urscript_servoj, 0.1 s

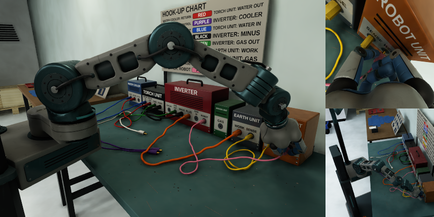R joints 103 -43 63 62 -27 21 65, 455 -628 58, 60 -20 -78, -31 -95 0, 11, tips 0 -14 157, -12 0 130, 0 17 157, 23 0 97. Torso joints 597. Base. Camera -284 -629 391, 81 52 -28, 53 -85 -2
servoj([1.7988, -0.7475, 1.1074, 1.0856, -0.4684, 0.3682, 1.1416])
rq_move(237)
set_thumb([0.000, -0.014, 0.157])
set_index([-0.012, 0.000, 0.130])
set_middle([0.000, 0.017, 0.157])
set_ring([0.023, 0.000, 0.097])
set_torso([0.597])
set_base([0.000, 0.000, 0.0000])

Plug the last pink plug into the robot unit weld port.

servoj([1.7920, -0.7433, 1.1108, 1.0799, -0.4670, 0.3698, 1.1438])
rq_move(255)
set_thumb([0.000, -0.004, 0.152])
set_index([-0.013, 0.000, 0.129])
set_middle([0.000, 0.005, 0.151])
set_ring([0.024, 0.000, 0.099])
set_base([0.000, 0.000, -0.0005])
